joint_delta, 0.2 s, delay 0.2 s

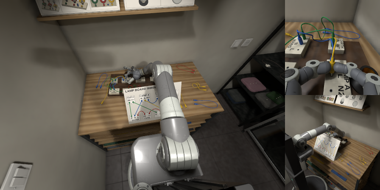R joints 6 81 3 52 45 84 -64, 788 192 66, 10 90 -42, 99 -11 0, 4, tips 0 -15 157, 30 126 156, 0 12 159, -30 125 157. Torso joints 838. Base. Head -9 55. Camera 11 144 877, 56 -9 -82, -16 -99 0

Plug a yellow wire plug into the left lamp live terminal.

R460445449544483433567496t500509495i500500499m500487492r500500500 B500500500
